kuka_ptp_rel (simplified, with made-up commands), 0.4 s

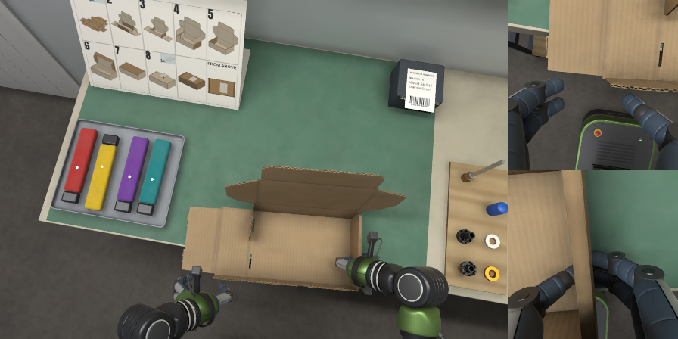R joints -4 12 88 38 -90 86, 583 -120 789, 22 -1 -98, 11 -99 4, 3, tips 0 -16 144, 12 5 145, -12 5 146. L joints 13 -11 117 42 -93 82, 461 226 821, 33 3 -94, 7 -100 -1, 61, tips 0 40 145, 12 -39 146, -12 -38 147. Torso joints 604. Base. Camera 509 127 1760, 25 4 -97, 18 -98 1

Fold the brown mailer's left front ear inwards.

R: PTP_REL {A1 0.00, A2 0.02, A3 -0.05, A4 0.00, A5 0.01, A6 -0.01}
R: GRIP(0.0)
L: PTP_REL {A1 -1.15, A2 4.58, A3 -6.36, A4 -0.88, A5 0.74, A6 2.26}
L: GRIP(60.9)
